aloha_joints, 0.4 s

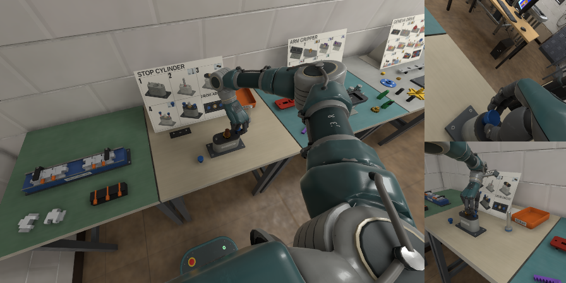R joints 86 39 -110 69 102 -105 -170, 512 -291 121, -1 0 -100, -95 -32 1, 18, tips 15 31 124, 24 64 125, 6 64 125, -10 43 56, -22 42 50. Torso joints 811. Base. Head -20 55. Camera 123 -30 671, 54 -19 -82, -34 -94 0
[1.502, 0.688, -1.918, 1.199, 1.778, -1.829, -2.973, 0.19, 0.015, 0.031, 0.124, 0.024, 0.064, 0.125, 0.006, 0.064, 0.125, -0.010, 0.043, 0.056, -0.022, 0.042, 0.050, 0.811, 0.000, 0.000, 0.000, -0.350, 0.958]

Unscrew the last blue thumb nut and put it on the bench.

[1.503, 0.695, -1.907, 1.181, 1.824, -1.835, -2.907, 0.06, 0.015, 0.031, 0.124, 0.024, 0.064, 0.125, 0.006, 0.064, 0.125, -0.010, 0.043, 0.055, -0.021, 0.041, 0.051, 0.811, 0.000, 0.000, 0.000, -0.350, 0.958]
